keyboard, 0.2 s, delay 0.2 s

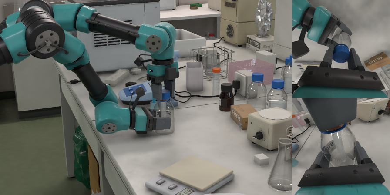R 42 544 1428, 97 13 22, 22 0 -98, 67. L 42 454 1428, 0 100 0, 78 0 63, 40. Camera 1389, -1 31 95, 100 3 0

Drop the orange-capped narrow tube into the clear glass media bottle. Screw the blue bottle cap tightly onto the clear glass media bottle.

R> x10 L> a1 s1 e22 x10
